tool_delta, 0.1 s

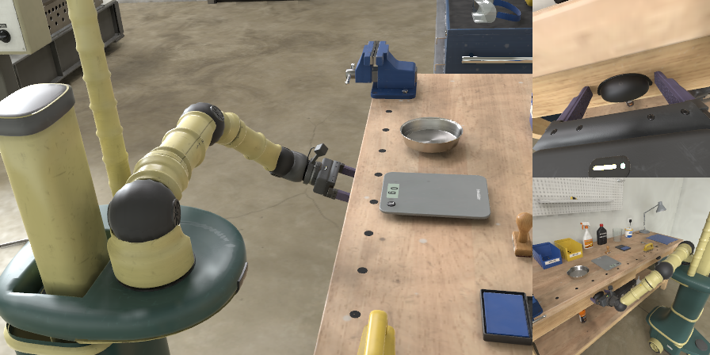R 178 841 1404, 93 31 -22, -23 0 -97, 110. Camera 894, -4 49 87, 100 8 0

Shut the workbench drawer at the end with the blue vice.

R504501525500503499501
